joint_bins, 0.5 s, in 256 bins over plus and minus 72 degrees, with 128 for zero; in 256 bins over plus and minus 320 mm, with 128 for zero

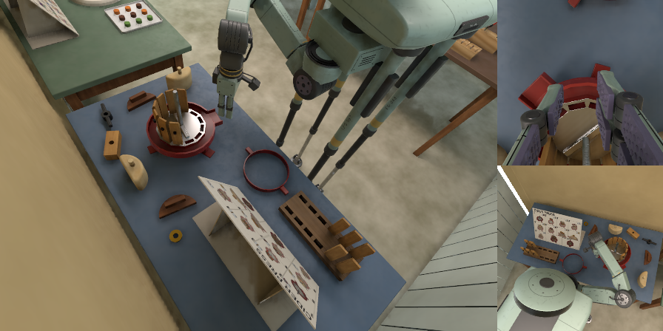R joints 81 112 -63 131 -57 95 -80, 534 -39 229, 1 -1 -100, 68 73 0, 30. Torso joints 621. Base. Camera 804 453 840, -33 -39 -86, -87 47 12

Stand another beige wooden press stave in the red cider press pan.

90 129 136 140 135 125 197 64 128 128 128 128
